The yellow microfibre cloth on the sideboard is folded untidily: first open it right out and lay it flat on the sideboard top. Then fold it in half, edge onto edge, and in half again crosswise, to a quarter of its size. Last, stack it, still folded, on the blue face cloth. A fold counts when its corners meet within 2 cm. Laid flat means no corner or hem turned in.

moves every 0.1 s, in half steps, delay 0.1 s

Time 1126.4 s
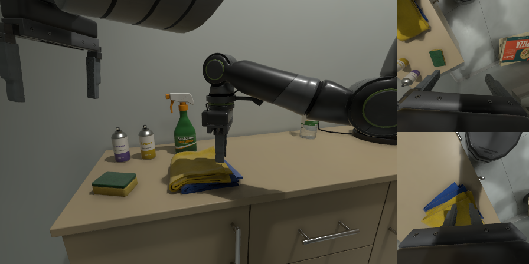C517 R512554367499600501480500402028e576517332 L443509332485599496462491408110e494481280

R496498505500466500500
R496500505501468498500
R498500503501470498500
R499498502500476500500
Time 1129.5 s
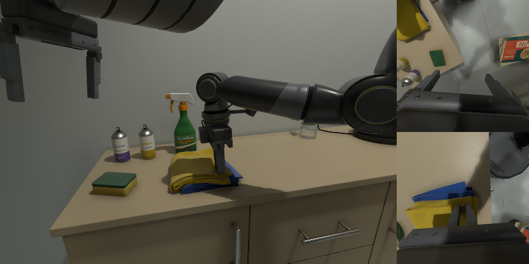C517 R512563368505600501512500401011e574515334 L443509332485599496462491408110e494481280

R501498498500500500497
hold
R502500497500500500497
hold
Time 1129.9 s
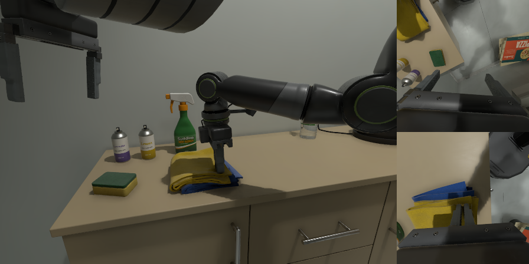C517 R512563368506600501512500401003e574515334 L443509332485599496462491408110e494481280

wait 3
R503498500500500500507
hold
hold
R501500498
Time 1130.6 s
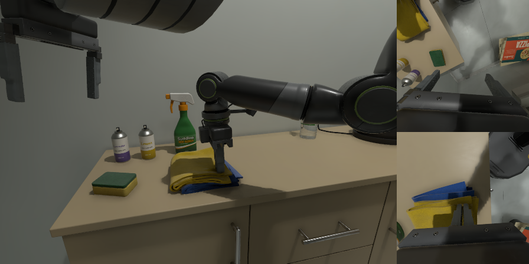C517 R512563368505600501512500401004e574515334 L443509332485599496462491408110e494481280

hold
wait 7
R502490497500500503500
R504484495
R504486491499500504500
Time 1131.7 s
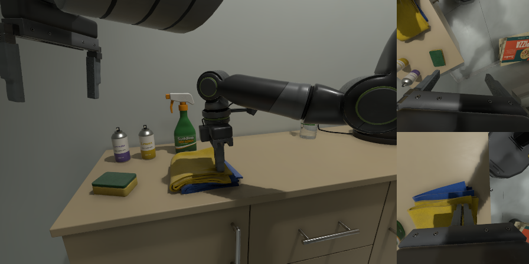C517 R512562368504600501512500401004e575516333 L443509332485599496462491408110e494481280

R505490486499502504500
R506492485499502504500
R506496485499502504500
hold
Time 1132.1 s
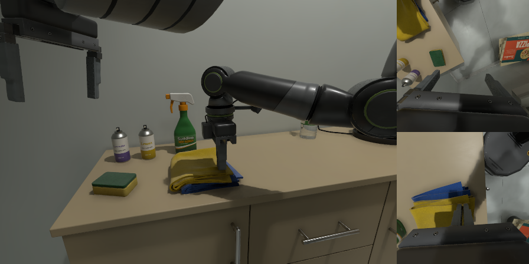C517 R513560365501600500511500401004e577517330 L443509332485599496462491408110e494481280

hold
hold
R504498501
R506498502502498501500
R509500501
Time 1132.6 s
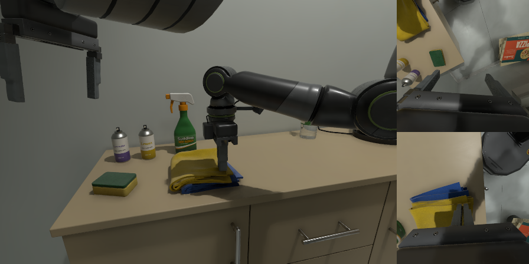C517 R513560365500600500511500401004e578518330 L443509332485599496462491408110e494481280

R509500501500498500500
hold
hold
hold
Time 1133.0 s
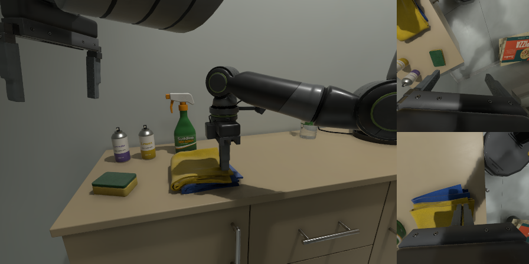C517 R514561366500600500512500401004e578518330 L443509332485599496462491408110e494481280

R501498498500500500526
hold
hold
hold
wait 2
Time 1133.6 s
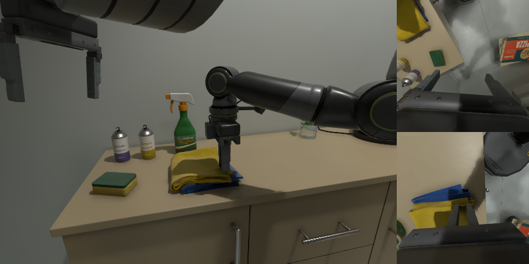C517 R514561366500600500512500401030e578518330 L443509332485599496462491408110e494481280

hold
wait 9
R503488500
R506478499
R507474500
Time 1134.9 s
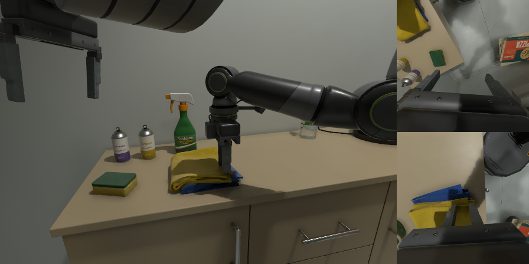C517 R515559366500600500512500401030e578518331 L443509332485599496462491408110e494481280

R510476503
R514482508
R517490510
hold
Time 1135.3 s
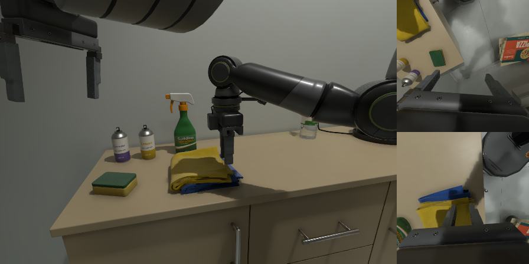C517 R517555367500600500512500401030e580518332 L443509332485599496462491408110e494481280

R504498501
hold
hold
R503510500501498496500
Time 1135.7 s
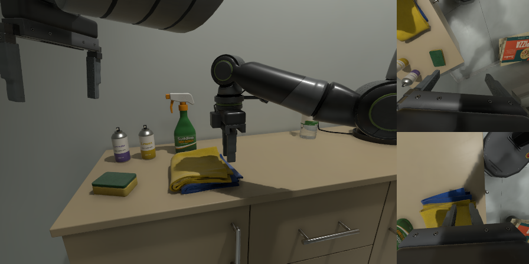C517 R518555368500600500512500401030e580518333 L443509332485599496462491408110e494481280

R505520504503496490500
R504524508502496487500
R502524507501496488500
R502522504503498492500
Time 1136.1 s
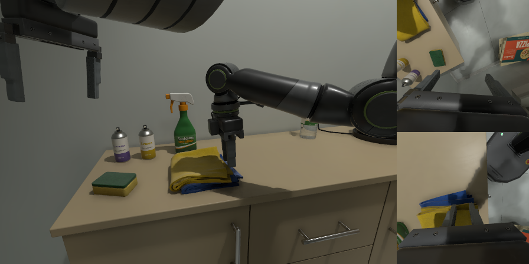C517 R518560369509600501515500401030e578517334 L443509332485599496462491408110e494481280

R501516498
R498510496500500500500
R495506496500500500497
R496506499500500500508
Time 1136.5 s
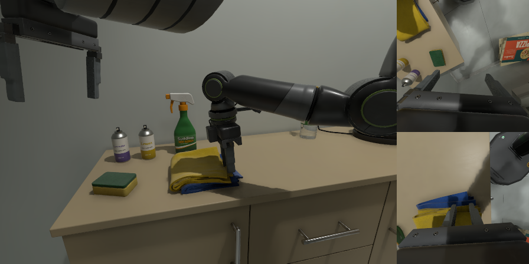C517 R518563369510599502515501401030e577517334 L443509332485599496462491408110e494481280

R498508499
hold
hold
hold
hold
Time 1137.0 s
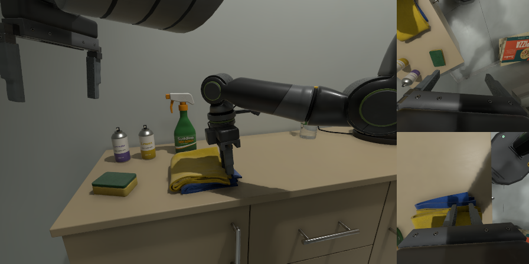C517 R517564369510599502515500401028e577516334 L443509332485599496462491408110e494481280

hold
R501500498500500500497
hold
hold
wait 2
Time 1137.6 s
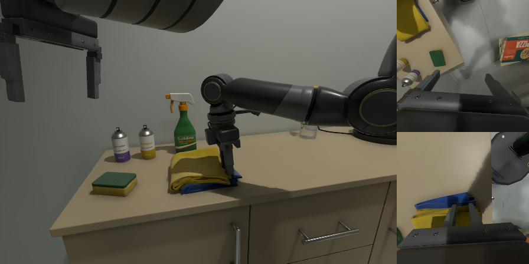C517 R517565369511599502515500401025e577516334 L443509332485599496462491408110e494481280

R501498498500498500497
hold
R501498498500500500497
hold
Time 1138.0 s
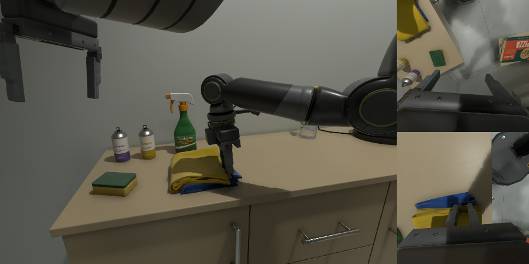C517 R517564369511599502516500401019e577516334 L443509332485599496462491408110e494481280

R502500497500500500497
hold
R501498498502500501497
R501498498
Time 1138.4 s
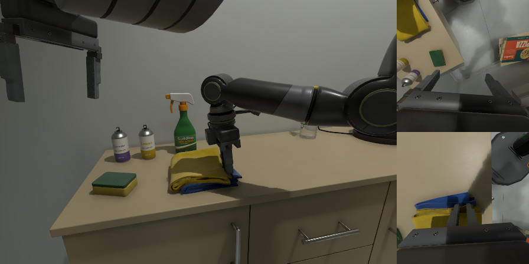C517 R518564369511599502516500401013e577517334 L443509332485599496462491408110e494481280

R501498498500500500497
hold
R501500498500500500497
hold
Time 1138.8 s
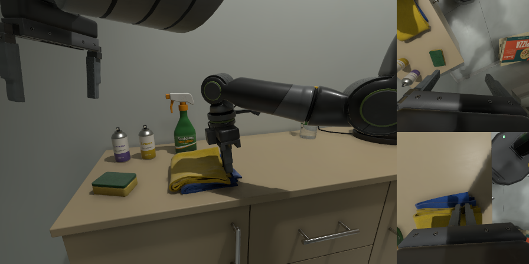C517 R517564369510599502515501401005e577517334 L443509332485599496462491408110e494481280

R502498497500500500497
hold
hold
R501500498
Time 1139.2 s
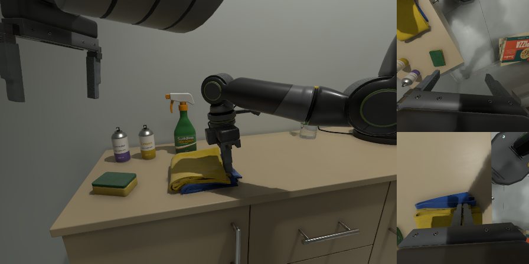C517 R518564369510599502516501401003e577517334 L443509332485599496462491408110e494481280

hold
R501498498500500500507
hold
hold
hold
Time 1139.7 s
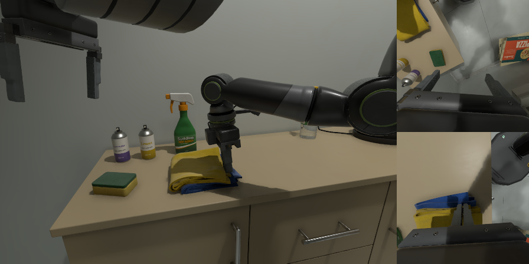C517 R517564369510599502516500401004e577517334 L443509332485599496462491408110e494481280

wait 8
R501494498
R501490498
R502488497
R502488497
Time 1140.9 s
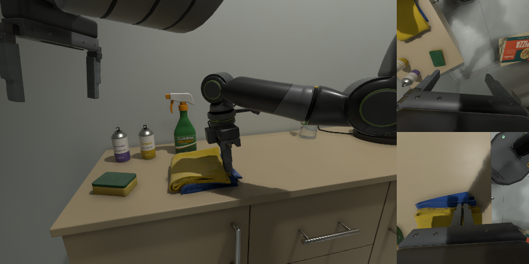C517 R517563369510599502516500401004e577517334 L443509332485599496462491408110e494481280

R502492497
hold
hold
R500498493
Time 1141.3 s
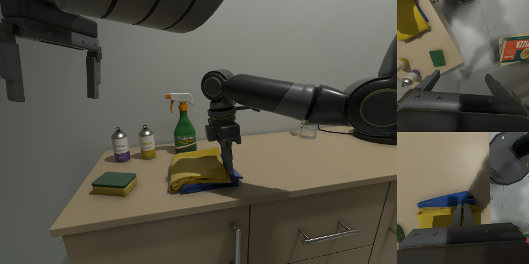C517 R518562369510599502516500401004e577517333 L443509332485599496462491408110e494481280

R501496486
R502496484
R503498485
hold
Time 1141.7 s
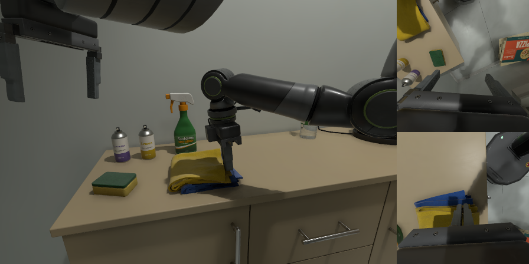C517 R518562366510599502516500401004e577517331 L443509332485599496462491408110e494481280

hold
R501498498
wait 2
R500494497
R497492498
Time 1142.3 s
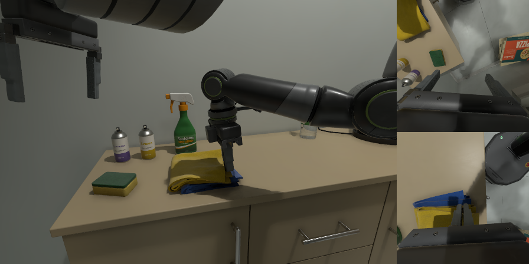C517 R518562366510599502516500401004e576517331 L443509332485599496462491408110e494481280

hold
R501496498
hold
hold
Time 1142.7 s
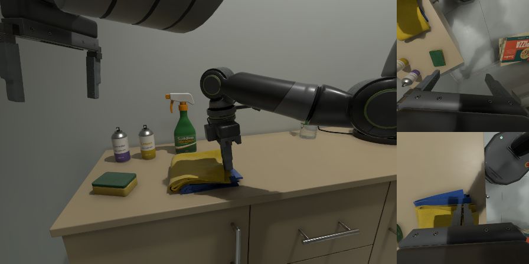C517 R517561366510599502516500401004e576517331 L443509332485599496462491408110e494481280

R502498497500500500526
hold
hold
R501500498
hold
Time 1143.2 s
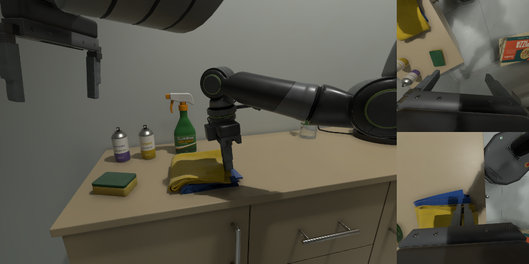C517 R517561366510599502516500401019e576517331 L443509332485599496462491408110e494481280

hold
hold
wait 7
R501484498500502503500
R501472496499504504500
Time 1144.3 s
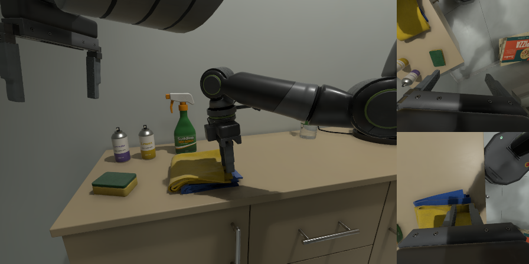C517 R517560366510599502515500401030e576517331 L443509332485599496462491408110e494481280

R501470496499504504500
R501472496499504504500
R500482497
hold
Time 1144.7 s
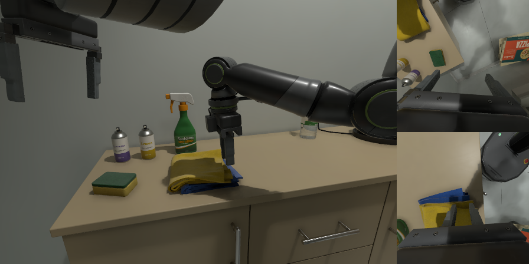C517 R517554365507600501512500401030e576517331 L443509332485599496462491408110e494481280

hold
hold
R501498498504546501500
R501498498507590500500
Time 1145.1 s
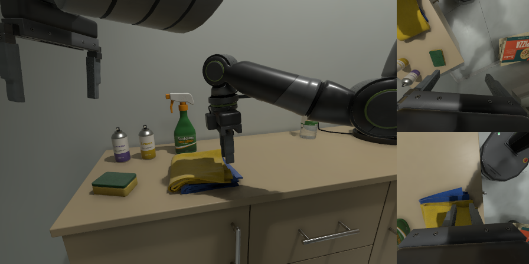C517 R517554366507600501498502400030e576517331 L443509332485599496462491408110e494481280

R502498497507602500500
R501498498506604502500
R501498498508604503500
R500500497507598500500
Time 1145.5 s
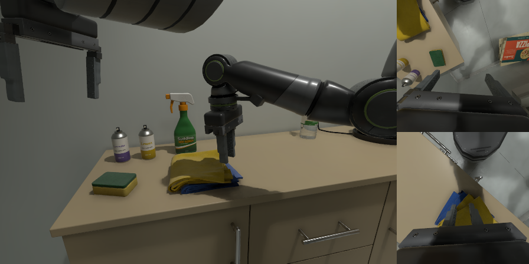C517 R517554366507600501428506431030e576517331 L443509332485599496462491408110e494481280

R490502493503566502500
R479504487501532506500
R469506485500522507500
R463506483501522508500
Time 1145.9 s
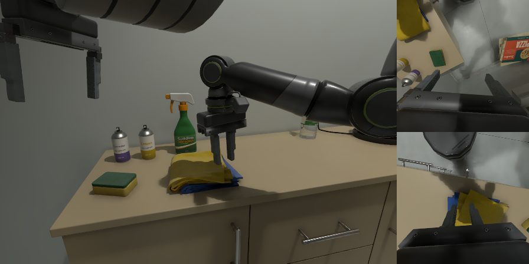C517 R512556363504600500408504462030e574516330 L443509332485599496462491408110e494481280

R467506484500518507500
R478504486499512504500
R490500493500506503500
hold
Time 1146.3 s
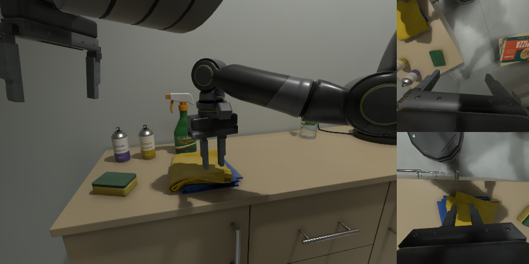C517 R507557361500600500404500471030e571515328 L443509332485599496462491408110e494481280

hold
R500506500500506500497
R499514502500514500500
R497516500502518501500
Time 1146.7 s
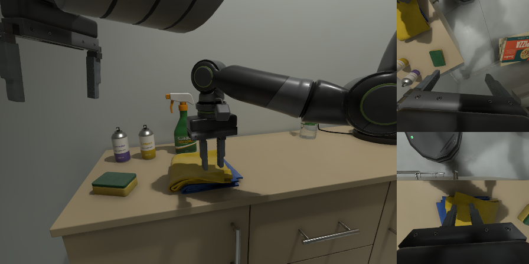C517 R506558361500600500403500476030e571515329 L443509332485599496462491408110e494481280

R498516499502518501500
R501516498
R501514498
R501514498500500500500
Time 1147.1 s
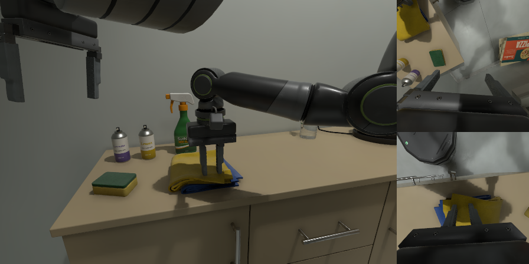C517 R506562361500600500401500484027e572515328 L443509332485599496462491408110e494481280

R501512498
R503508500
hold
hold
